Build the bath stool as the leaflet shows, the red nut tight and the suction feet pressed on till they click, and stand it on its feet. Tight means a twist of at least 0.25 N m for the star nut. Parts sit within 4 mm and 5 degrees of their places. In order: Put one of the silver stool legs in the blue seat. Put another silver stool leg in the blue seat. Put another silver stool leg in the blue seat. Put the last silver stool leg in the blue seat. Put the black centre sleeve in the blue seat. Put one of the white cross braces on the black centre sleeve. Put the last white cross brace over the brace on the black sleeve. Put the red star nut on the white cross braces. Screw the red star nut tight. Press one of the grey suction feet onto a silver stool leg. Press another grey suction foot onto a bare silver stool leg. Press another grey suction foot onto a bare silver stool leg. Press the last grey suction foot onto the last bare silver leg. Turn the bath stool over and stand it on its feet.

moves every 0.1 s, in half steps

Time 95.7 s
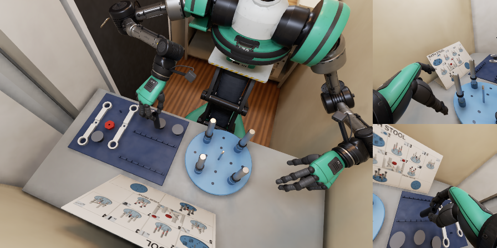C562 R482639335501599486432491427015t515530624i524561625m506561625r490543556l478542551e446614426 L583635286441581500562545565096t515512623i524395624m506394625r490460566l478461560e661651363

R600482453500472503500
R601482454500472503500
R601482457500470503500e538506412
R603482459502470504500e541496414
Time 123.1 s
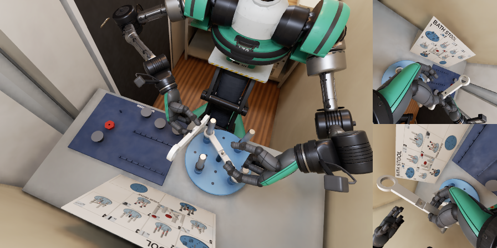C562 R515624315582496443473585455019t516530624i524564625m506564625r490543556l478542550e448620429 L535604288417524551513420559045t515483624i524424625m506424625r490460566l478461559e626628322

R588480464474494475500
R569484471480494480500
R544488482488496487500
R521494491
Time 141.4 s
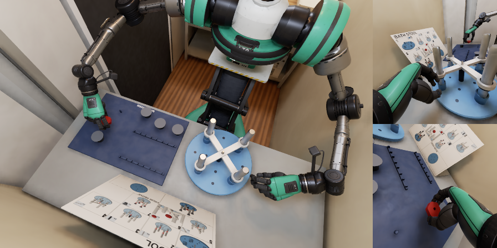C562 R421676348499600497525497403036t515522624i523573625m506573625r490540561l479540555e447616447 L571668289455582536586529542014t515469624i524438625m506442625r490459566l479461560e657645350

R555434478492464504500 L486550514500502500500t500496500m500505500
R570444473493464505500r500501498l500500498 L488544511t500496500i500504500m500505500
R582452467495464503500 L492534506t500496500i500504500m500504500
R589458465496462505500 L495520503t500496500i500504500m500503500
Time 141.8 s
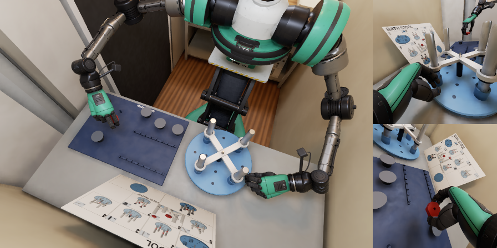C562 R435663343497600491550494414036t515522624i523573625m506573625r491541558l479540552e447615445 L569678291455582536587529541004t515465624i524443625m506448625r490459566l479461560e655649352

R595462465496462505500r499501499l500501499 L497512503t500496500i500504500
R599466466496462505500 L497510503t500496500i500504500
R601468467499464504500e502514452 L499510502t500496500i500504500
R601470467499464504500r500501499l500501499 L499508502t500496500i500503500
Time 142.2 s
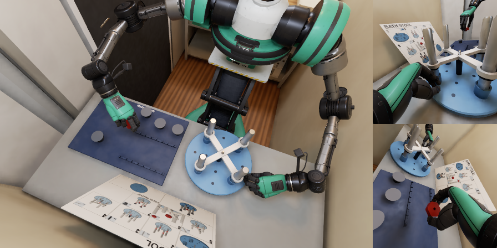C562 R456656335496599488572495431036t515522624i523573625m506573625r490541557l478541552e447619437 L568680291455582536587529541000t516460624i524448625m506449626r490459566l479461560e655650352

R602474466500464503500 L499508502t500498499i500501499m500501499
R604476467502466504500 L497508500t500492497i499504499m500504498r500500498l500500498
R604476467502466504500 L497508500t501485494i498507497m499508496r500500497l500500497
R604478470500464503500 L499508502t502481492i497509496m499509495l501500497
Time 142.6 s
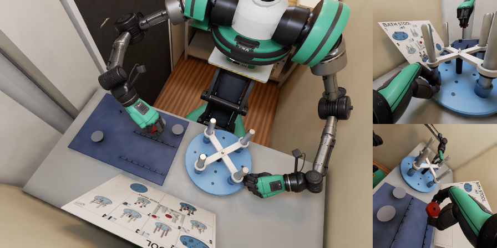C562 R478651327496599488588498452036t515522624i523573625m506573625r490542556l478542551e450623422 L568682292455582536587529541000t515458624i524450625m506451625r490459564l479461558e654650353

R604480470500464503500 L499508502r500500497l501499497
R605480471502466504500 L497510503t502483493r500500497
R605482471502464504500e535494415 L499510502l500500498
R606484474503464503500 L500510503r500500497l500500498
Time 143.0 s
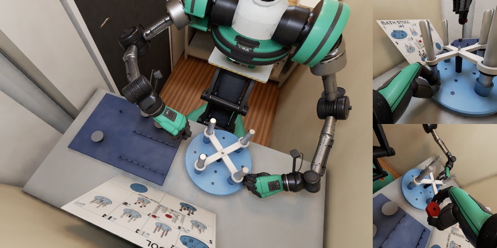C562 R500647321496599488597501477036t515522624i524573625m506573625r490542556l478542551e456624404 L567684292455582536587529541000t515456623i523449625m506451624r490459561l479460555e653651353

R604484476505464504500 L500508500l500500498
R604488476505462504500 L500510500r500499497l500499498
R600492477503462503500 L500508500l500499498
R596498479504464501500 L502508501r499499498
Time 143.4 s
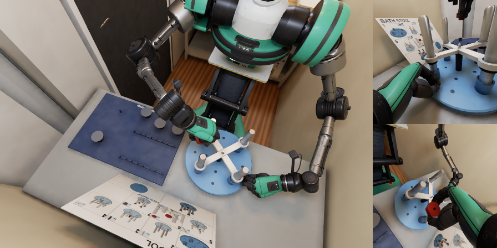C562 R522644315497599490600504505036t515522624i524573625m506573625r490542556l478542551e468622387 L567686292455582536586529541000t515456623i523449625m506451624r491459558l479460552e653651353

R588504483507464501500 L502510501498500499500r499499498l500499499
R578512485507462501500 L502514501l500499499
R564526486508464499500 Lr500499499
R550540487510466498500 Lr500499499
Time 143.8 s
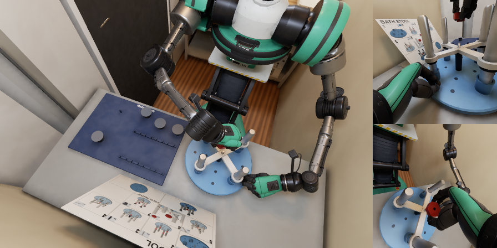C562 R539647312498600495595503532036t515522624i524573625m506573625r490542556l478542551e483619374 L567687292455582535586530541000t516456623i523449625m506451624r490458556l478458551e653652354

R531546492508474499500
R512542495506484500500
R501526498
hold
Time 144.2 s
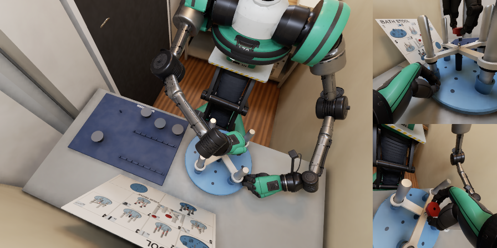C562 R543655311500600500589500545036t515522624i524573625m506573625r490542556l478542551e490620371 L567687292455582535586530541000t516456623i523449625m506451624r490457556l478458551e653652354

R500500497500500500500
hold
hold
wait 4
R500500497
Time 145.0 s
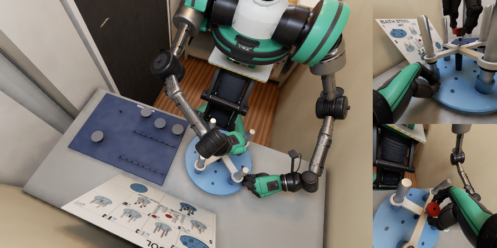C562 R543655311500600500589500545036t515522624i524573625m506573625r490542556l478542551e490620371 L567687292455582535586530541000t516456623i523449625m506451624r490457556l478458551e653652354

hold
R500500497
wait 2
R498512496501500496500
R495522493501500493500
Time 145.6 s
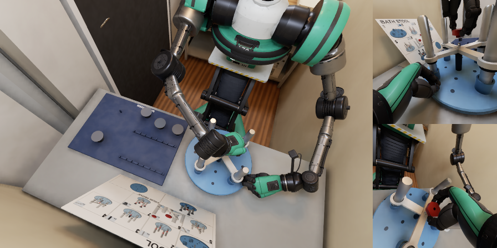C562 R543657311502600500589498545036t515522624i524573625m506573625r490542556l478542551e491621371 L567687292455582535586530541000t516456623i523449625m506451624r490457556l478458551e653652354

R497522495
R498518496
R500518497
R501518498
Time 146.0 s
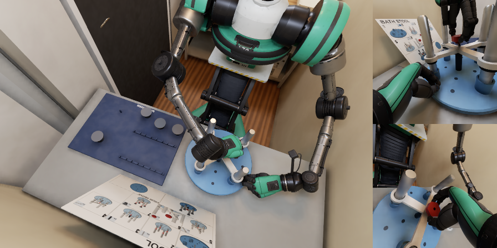C562 R543661310503600500589497545036t515522624i524573625m506573625r490542556l478542551e491623371 L567687292455582535586530541000t516456623i523449625m506451624r490457556l478458551e653652354

R501516498
R500516500
R500512497
R500506497
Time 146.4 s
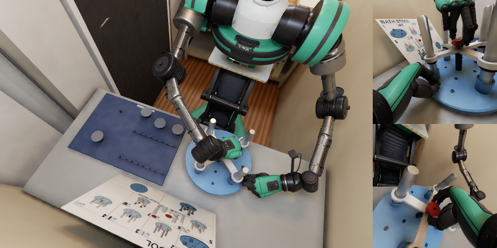C562 R543664311503600500589497545036t515522624i524573625m506573625r490542556l478542551e491624372 L567687292455582535586530541000t516456623i523449625m506451624r490457556l478458551e653652354

R500504497e496494499
hold
hold
hold
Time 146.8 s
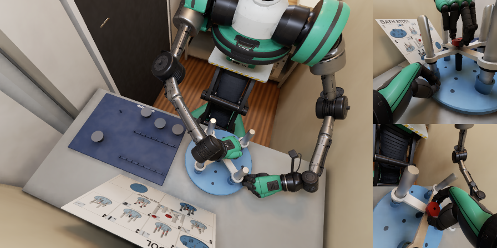C562 R543664311503600500589498545036t515522624i524573625m506573625r490542556l478542551e491623372 L567687292455582535586530541000t516456623i523449625m506451624r490457556l478458551e653652354

R501502498501512498500t500516497i499491499m501492498r500501499
R501502498503528500500t500515497m501493498
R503502497503558500500t500514497i499492499m500494498
R503502497503586500500t501514497
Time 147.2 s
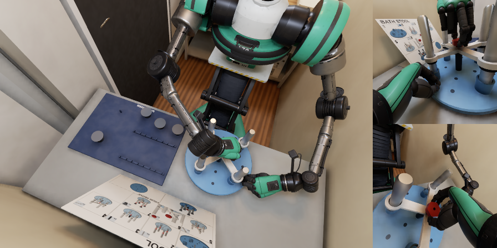C562 R543664311502600501599498516036t514521624i524573625m507572625r490543556l478542551e486626375 L567687292455582535586530541000t516456623i523449625m506451624r490457556l478458551e653652354

R504502498503600500500t501513498i498493499
R504500498501602498500i498494499m500495499
R504500498501602498500
R504500498501602498500i499495499m500496499
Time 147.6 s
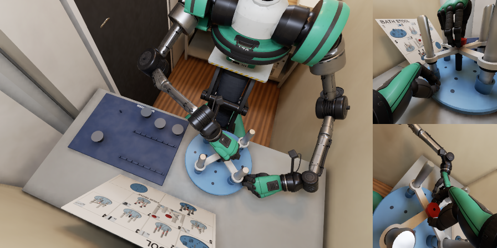C562 R543664311502600501584499445037t513520624i523572625m507572625r490543556l478542551e474632387 L567687292455582535586530541000t516456623i523449625m506451624r490457556l478458551e653652354

R504502498503602497500t502514498
R504502498503602497500
R504502498503602500500
R505502497503602500500t505513498
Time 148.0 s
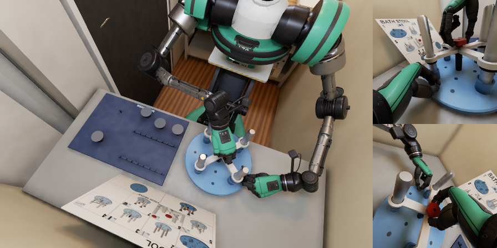C562 R543664311503600501524500403037t512520624i523572625m507572625r490543556l478542551e474636390 L567687292455582535586530541000t516456623i523449625m506451623r490457556l478458551e653652354

R504502495503602500500e550516472
R503502497502602501500
R505502497503602503500
R505502497504598501500
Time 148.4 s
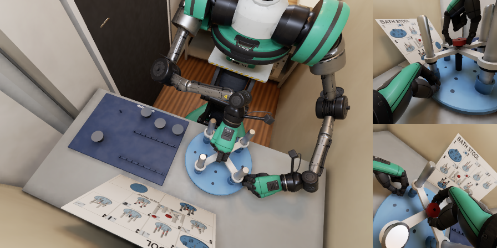C562 R543664311503600500452502412037t513520624i523572625m507572625r490543556l478542551e486640384 L567687292455582535586530541000t516456623i523449625m506451623r490457556l478458551e653652354

R504502498503582500500e571502466
R505502497502562501500t506514497e544480466
R508502496503550503500e507426448
R505502497504550501500e493388440
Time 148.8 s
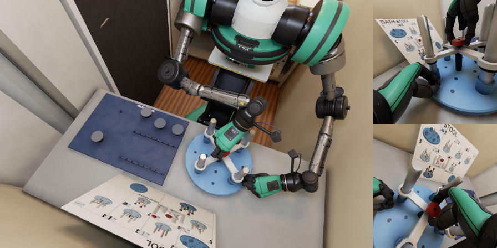C562 R543664311503600500419502442037t513521624i523573625m506573625r490543555l478542551e495634375 L567687292455582535586530541000t516456623i523449625m506452623r490457556l478458551e653652354

R503504497506568500500e512364437
R503502497504590498500e541370445
R503502497506602500500e566396459
R503502497506598500500e573428473
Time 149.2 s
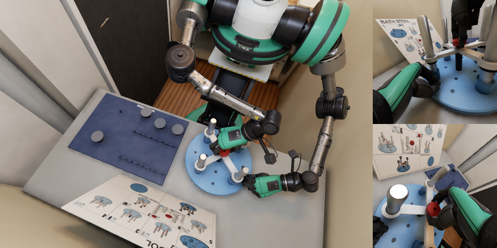C562 R543664311502600500400502503037t515522624i523574625m507573625r490543555l478542551e501609364 L567687292455582535586530541000t516456623i523449625m506451623r490457556l478458551e653652354

R501500496503564500500e547462487
R501500496501526498500t503511498i499492499
hold
hold
R501502496501498498500t502506499i500496499m500497499
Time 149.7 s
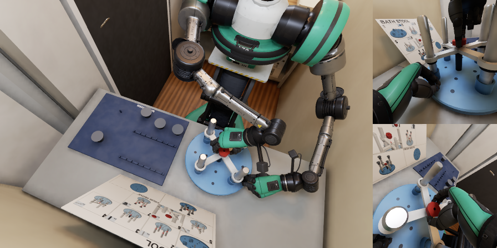C562 R543664311503600500403502523037t515522624i523574625m507573625r490543555l478542551e507604363 L567687292455582535586530541000t516456623i523449625m506451623r490457556l478458551e653652354

R500500497501494498500t500501500i500499500m500499500
R500500497500490500500t500499500i500501500m500501500
R500498497500480500500t500499500i500502500m500502500
R498498499498446499500t500498500i500502500m500503500
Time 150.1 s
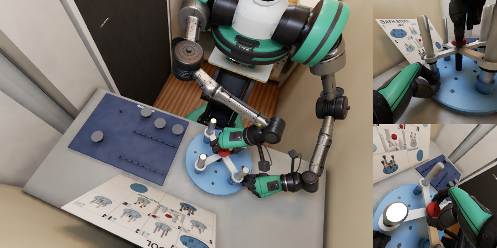C562 R543663311503600501401503514040t515520624i523576626m506575625r490543555l478542551e506603363 L567687292455582535586530541000t516456623i523449625m506451623r490457556l478458551e653652354

R498498499497412500500t500498500i500503500m500503500e433486514
R497498500497394500500t500492500i500507500m500508500r500499502l500499501e425472518
R500498500497390500500t500492500m500506500r500498506l501498505
R500500500497390500500r500499504l500498504
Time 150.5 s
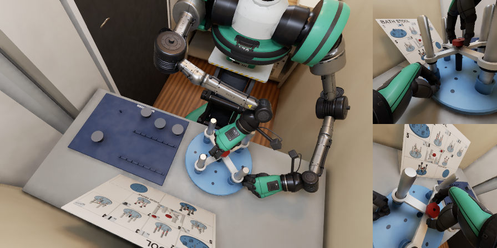C562 R543663311502600500416502445053t515514624i523582625m506582625r490542558l478541552e491598367 L567687292455582535586530541000t516456623i523449625m506451623r490457556l478458551e653652354

R500500500498390499500i501501500r500499507l501498506
R500500497497390497500
R500500497497390497500t500499500r500499505l501499504e423490551
R498500499497390497500l500500502
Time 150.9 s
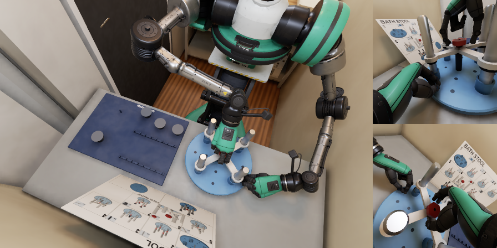C562 R543663311502600501483502401057t515511624i524583625m506583625r490540565l479539558e474595376 L567687292455582535586530541000t516456623i523449625m506451623r490457556l478458551e653652354

R500500497497394497500e447490544
R500502497497406497500
R498500496497420497500
R498500496498426499500
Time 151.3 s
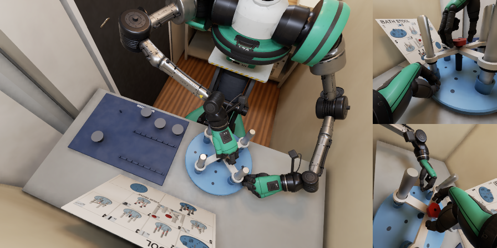C562 R543663311502600501551500414057t515510624i524583625m506583625r490540566l479539559e466593383 L567687292455582535586530541000t516456623i523449625m506451623r490457556l478458551e653652354

R500500494498428499500
R498500493498428499500
R500502494498426499500
R501502496498418499500
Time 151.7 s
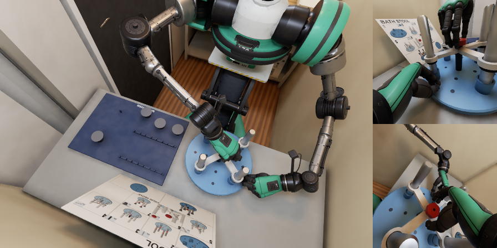C562 R543663311502600500588499453057t515510624i524583625m506583625r490540566l479539559e466601382 L567687292455582535586530541000t516456623i523449625m506451623r490457556l478458551e653652354

R501502498498410499500
R500502497498400499500
R500502497498392499500
R503502497497390500500e604502441
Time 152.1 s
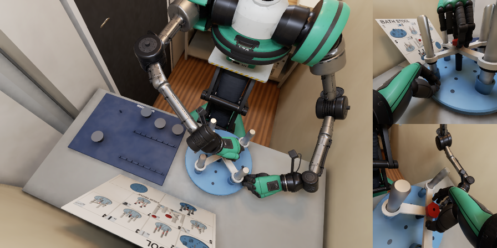C562 R543663311503600500597497523057t515510624i524583625m506583625r490540566l479539559e479609373 L567687292455582535586530541000t516456623i523449625m506452623r490457556l478458551e653652354

R501502498496392502500
R501498498499422502500
R501500498500464503500
R497500497
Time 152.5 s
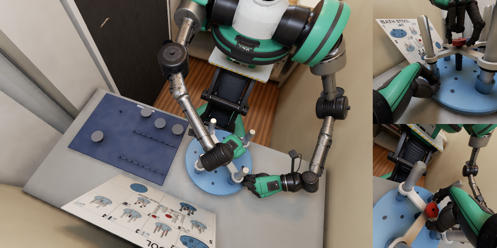C562 R544663311504600501571497570057t515510624i524583625m506583625r490540566l479539559e496608366 L567687292455582535586530541000t516456623i523449625m506451624r490457556l478458551e653652354

hold
hold
hold
Rt500504500i500496500m500496500
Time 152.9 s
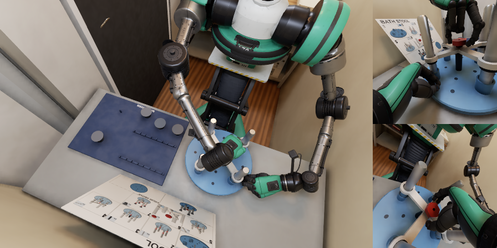C562 R543663311503600500571498571057t515510624i524583625m506583625r490540566l479539559e496608365 L567687292455582535586530541000t516456623i523449625m506451623r490457556l478458551e653652354

Rt500510500i500491500m500491500
Rt500512500i500488500m500488500
Rt500511500i500489500m500489500
Rt500501500i500494500m500496500
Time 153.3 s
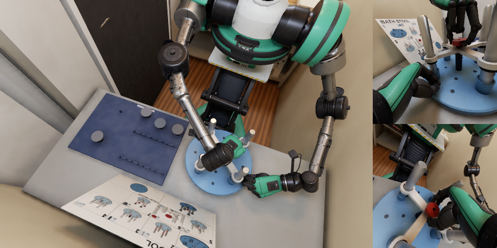C562 R543663311503600500571498571038t515519625i524573626m506572625r490540566l479539559e497608365 L567687292455582535586530541000t516456623i523449625m506451623r490457556l478458551e653652354

Ri499498500m499500500
Rt501506499i499497499m500498499r500500499l500500499
Rt501512498i499495499m500496499r500500497l501500497
R500500500500504500500t501514497i499493498m500495498
R501500498501514498500t501514497i499491498m500494498r500500497l501501497
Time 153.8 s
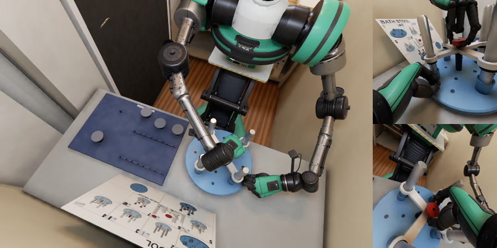C562 R543663311503600500571498570037t514520624i524572626m506571625r490540564l479539557e496608366 L567687292455582535586530541000t516456623i523449625m506451623r490457556l478458551e653652354

R501500498501532498500r500500497l501500497e463500513
R501500498502564501500t502514498m500494499l500500498
R500500500503590500500r500500497l500500498
R498500499504602498500e401500552
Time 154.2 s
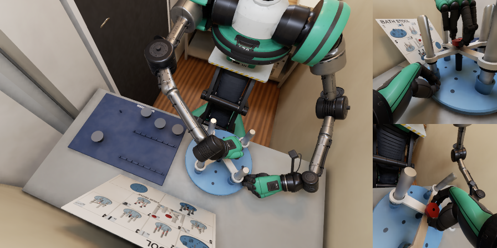C562 R543663311502600500594498534036t514519624i524571625m506570625r490540560l479539554e483609371 L567687292455582535586530541000t516456623i523449625m506451623r490457556l478458551e653651354

R498502499503604500500i499493499r500501497l500501498
R500502500501602498500
R502500501501596498500e445452540
R503502500501584498500t504514498r499501498l500501499e469432524
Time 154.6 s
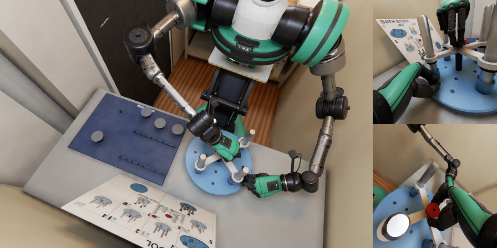C562 R543663310502600501592498461036t513519624i524571626m506570625r491541558l479540552e467603381 L567687292455582535586530541000t516456623i523449625m506452623r490457556l478458551e653652354

R503502500501574498500
R502502501501570498500
R503502503503568500500e499482502
R503502503504570501500t506514497r500502499l500501499e497528500
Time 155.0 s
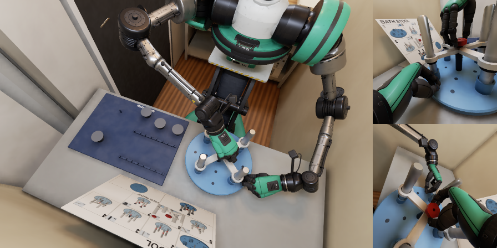C562 R543663311503600501560499420036t512519624i524571626m506571625r490542556l478541552e466593383 L567687292455582535586530541000t516456623i523449625m506452623r490457556l478458551e653651354

R503502500503576500500e506542492
R501502498502588501500
R503500500503598503500
R504500498503604503500e558512452
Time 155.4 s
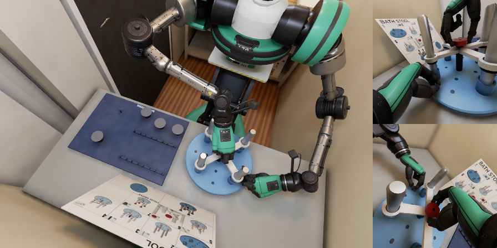C562 R543663311504600501501501400036t514519624i524571626m506571625r490543556l478542551e469599380 L567687292455582535586530541000t516456623i523449625m506452623r490457556l478458551e653651354

R504500498503604503500
R503500497503604503500e579514449
R503500497504604501500e585504452
R503500497506604502500
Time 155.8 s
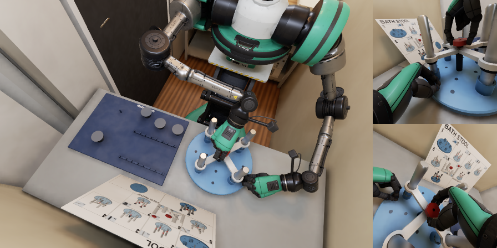C562 R543663311504600500432503427036t514519624i524571626m506570625r490543556l478542551e484601370 L567687292455582535586530541000t516456623i523449625m506452623r490457556l478458551e653652354

R503500497506604502500e585520467
R502500494504604501500
R502498494504592501500
R503500497504554501500e545510491
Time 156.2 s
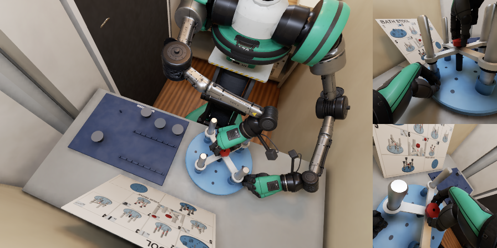C562 R543663311503600500400503491037t514519624i524571626m506570625r490543556l478542551e500607364 L567687292455582535586530541000t516456623i523449625m506452623r490457556l478458551e653652354

hold
hold
R503500497500498500500t504513498
R503500497500494500500t502506499i500497499m500498499
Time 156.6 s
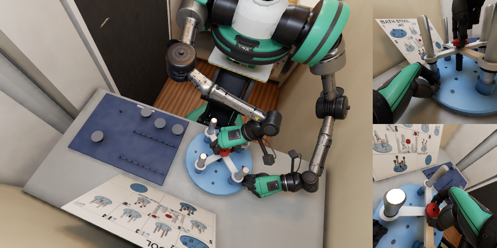C562 R543663311503600500400503498036t515519624i524571626m506570625r490543556l478542551e502606364 L567687292455582535586530541000t516456623i523449625m506452623r490457556l478458551e653652354

R503500497500490500500t499500500i500501500m500501500
R503502497500480500500t499499500
R503502497500448500500t499498500i500501500m500501500
R503500497498416499500t500497500i500501500m500502500
